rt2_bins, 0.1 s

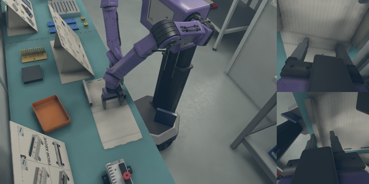R 397 54 889, -8 2 -100, 98 -20 -8, 40. L 485 155 865, 0 0 -100, -98 20 0, 79. Base. Camera 848 800 1820, -42 -51 -75, -83 54 10

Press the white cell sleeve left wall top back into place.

0 128 128 128 128 128 128 149 128 128 128 128 128 128 41 128 128 128
